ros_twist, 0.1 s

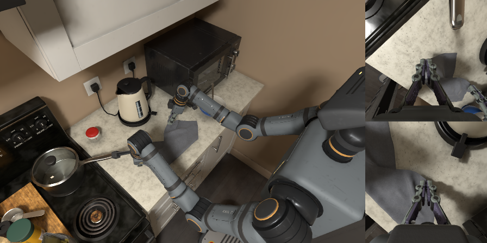R 656 -52 958, 19 24 -95, 73 -68 -3, 2. L 575 231 1002, 23 -5 -97, 78 -59 21, 2. Camera 181 463 1816, 38 -50 -78, -76 -65 4

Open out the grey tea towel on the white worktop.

right_twist: {linear: {x: -0.050, y: -0.035, z: 0.077}, angular: {x: 0.22, y: -0.06, z: -0.34}}
right_gripper: {position: 0.000}
left_twist: {linear: {x: -0.070, y: 0.021, z: 0.108}, angular: {x: -0.37, y: -0.35, z: 0.49}}
left_gripper: {position: 0.000}
